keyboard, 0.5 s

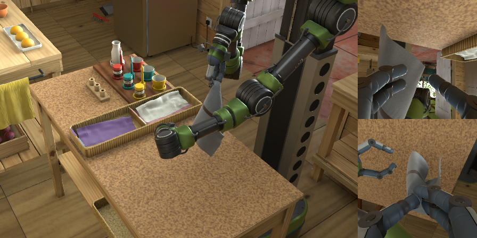R 152 831 1279, -7 99 -13, 57 14 81, 0, tips 0 -4 142, 12 3 144, -12 4 145. L 53 1006 1211, 51 50 70, -81 0 59, 30, tips 0 24 145, 12 -23 147, -12 -23 146. Base. Camera 1183, 2 61 79, 100 -3 0

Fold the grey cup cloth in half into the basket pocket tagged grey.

-
